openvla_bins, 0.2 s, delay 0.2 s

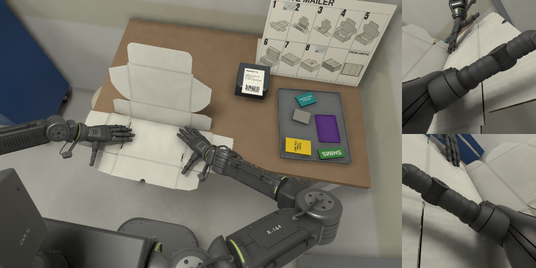R -27 64 938, -15 26 95, -64 -76 11, 81, tips 103 1 26, 22 121 81, 3 130 84, -17 125 78, -33 102 73. L -333 40 941, 14 38 91, -97 21 6, 81, tips 103 -1 27, 21 -120 81, 2 -131 84, -21 -121 82, -32 -104 71. Base. Camera 1652, 1 -42 -91

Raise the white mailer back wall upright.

128 124 121 128 128 128 255 128 128 128 129 128 128 128 130 126 132 129 127 128 128 128 128 124 120 128 128 128 255 128 128 128 130 128 128 130 127 128 137 127 127 128 128 128 128 128 128
